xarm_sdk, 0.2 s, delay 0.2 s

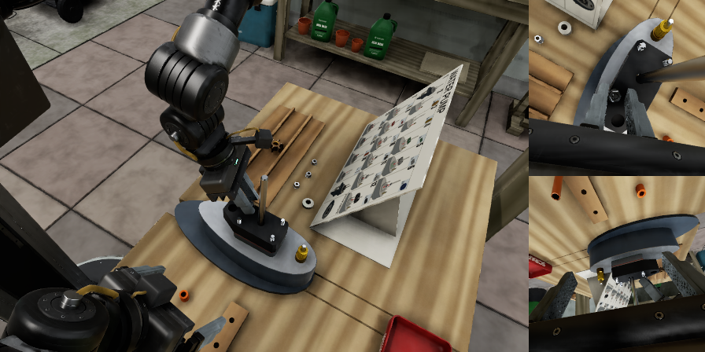R 466 -7 992, 17 56 -81, -96 29 0, 110. L 479 211 946, 44 5 -90, 12 -99 0, 22. Base. Camera 602 -128 1468, -18 61 -77, 94 34 5
right.set_servo_cartesian([465.8, -7.4, 991.8, -179.9, 36.1, -107.0])
right.set_gripper_position(847)
left.set_servo_cartesian([479.1, 210.8, 946.5, 179.9, -26.2, 6.7])
left.set_gripper_position(171)
base.move(0.0, 0.0, 0.0)

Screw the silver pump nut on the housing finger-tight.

right.set_servo_cartesian([465.8, -7.1, 991.8, -179.9, 36.1, -106.9])
left.set_servo_cartesian([479.3, 212.1, 947.4, 179.8, -26.1, 20.1])
